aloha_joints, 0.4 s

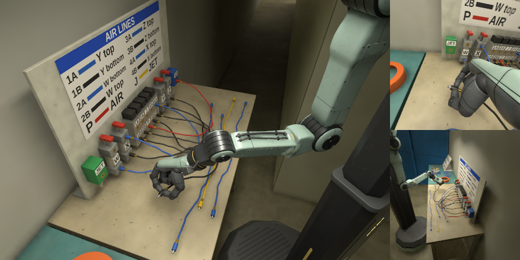R joints -80 -7 111 -21 -67 71, 207 472 93, -18 40 -90, 94 34 -3, 0, tips 23 43 128, 25 70 129, 8 54 75, -14 52 67. Torso joints 794. Base. Camera -246 604 762, 66 -36 -66, -48 -88 0
[-1.391, -0.123, 1.936, -0.360, -1.164, 1.233, 0.00, 0.023, 0.043, 0.128, 0.025, 0.070, 0.129, 0.008, 0.054, 0.075, -0.014, 0.052, 0.067, 0.794, 0.000, 0.000, 0.000]

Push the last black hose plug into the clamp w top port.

[-1.422, -0.041, 1.902, -0.523, -1.343, 1.462, 0.00, 0.025, 0.056, 0.122, 0.026, 0.058, 0.123, 0.008, 0.054, 0.076, -0.014, 0.052, 0.067, 0.794, 0.000, 0.000, 0.000]
